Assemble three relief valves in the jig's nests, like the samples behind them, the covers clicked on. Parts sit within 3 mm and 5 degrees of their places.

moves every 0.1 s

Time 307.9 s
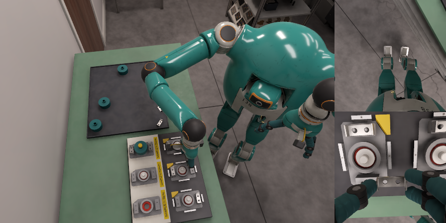C558 R523710323500600501482499598032t500476646i512525646m488525646e487660391 L588653319499600500413500549126t500575645i512426647m488426647e653622293

R514511471
R509511482
R504507492
R501502498
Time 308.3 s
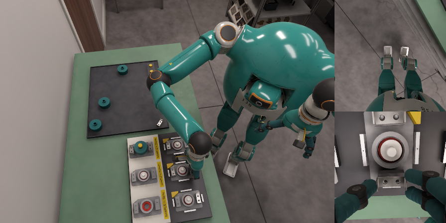C558 R526714316500600500482500598032t500476646i512525646m488525646e492663382 L588653319499600500413499549126t500575645i512426647m488426647e653622293

R500500500
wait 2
R502501501500499500500
R504502501
R503503501
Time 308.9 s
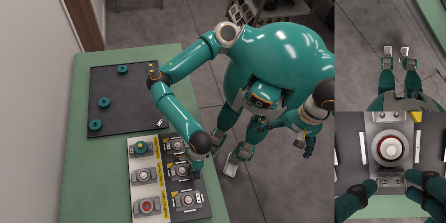C558 R527714316500600500481500598032t500476646i512525646m488525646e492663382 L588653319499600500413499549126t500575645i512426647m488426647e653622293

R501504500
R500504500
R499504500
R499505500
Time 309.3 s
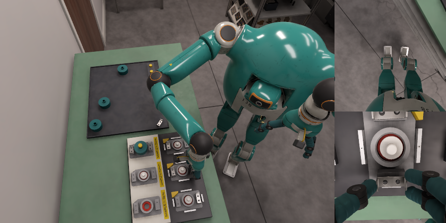C558 R527716317500600500481500598032t500476646i512525646m488525646e492664383 L588653319499600500413499549126t500575645i512426647m488426647e653622293

R500505500
hold
hold
hold
R500501500t500501500i500499500m500499500
